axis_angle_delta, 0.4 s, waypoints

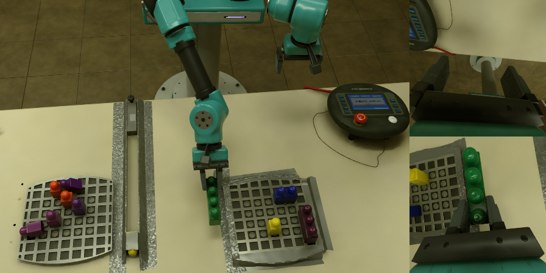R 934 4 101, 69 5 -73, 7 -100 0, 31. L 637 255 253, 0 0 -100, 0 -100 0, 94. Camera 1503 -39 1168, -56 2 -83, 2 100 1

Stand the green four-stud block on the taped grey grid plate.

right position: 0.1 6.4 -0.4; rotation: 0.10 -0.97 0.21 0.2; gripper: 0.0
left position: 0.0 0.0 0.0
